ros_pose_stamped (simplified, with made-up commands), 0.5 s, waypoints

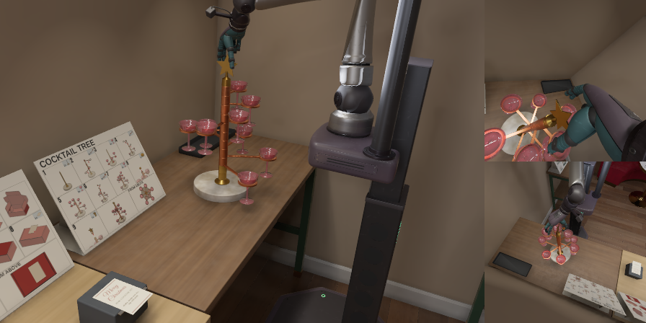R 506 7 492, -1 0 -100, 70 -71 -1, 96, tips 15 -12 123, 24 106 124, 6 106 125, -10 41 66, -22 39 60. Base. Camera -151 1326 775, 37 -84 -41, -90 -42 6
pose: {position: {x: 0.5064, y: 0.0065, z: 0.4924}, orientation: {x: -0.925, y: -0.380, z: 0.003, w: 0.002}}
gripper: {position: 0.0960}
thumb: {thumb_x: 0.0153, thumb_y: -0.0122, thumb_z: 0.1228}
index: {index_x: 0.0238, index_y: 0.1058, index_z: 0.1240}
middle: {middle_x: 0.0063, middle_y: 0.1060, middle_z: 0.1249}
ring: {ring_x: -0.0099, ring_y: 0.0406, ring_z: 0.0658}
little: {little_x: -0.0217, little_y: 0.0389, little_z: 0.0596}
base: {forward: 0.0000, left: 0.0000, turn_left: 0.000}

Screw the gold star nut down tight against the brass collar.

pose: {position: {x: 0.5062, y: 0.0082, z: 0.4923}, orientation: {x: -0.758, y: -0.652, z: -0.001, w: 0.002}}
thumb: {thumb_x: 0.0153, thumb_y: -0.0122, thumb_z: 0.1226}
middle: {middle_x: 0.0062, middle_y: 0.1063, middle_z: 0.1249}
ring: {ring_x: -0.0099, ring_y: 0.0407, ring_z: 0.0659}
little: {little_x: -0.0212, little_y: 0.0394, little_z: 0.0594}
base: {forward: 0.0000, left: 0.0001, turn_left: 0.000}
